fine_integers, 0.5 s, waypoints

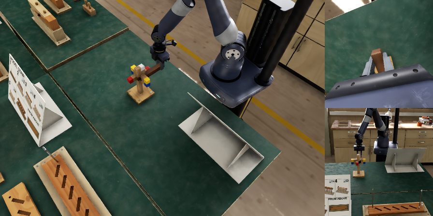R 313 -258 930, 0 0 -100, -14 99 0, 25. Base. Camera 811 547 1902, -30 -47 -83, -84 54 0
31304,-25788,93048,2136,-31340,-27,2498,0,0,0

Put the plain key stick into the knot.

32145,-25715,93103,2145,-31361,-34,0,-2,6,0
